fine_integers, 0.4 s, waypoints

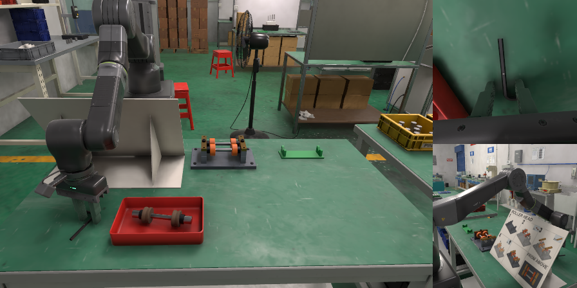R 760 -90 12, 0 0 -100, -40 -92 0, 30. Base. Camera 1335 141 504, -88 13 -46, 14 99 2
76038,-9032,1243,-30719,6421,37,3031,0,0,0

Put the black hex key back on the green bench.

76014,-9240,6405,-31351,8863,-461,3030,-2,-2,-2
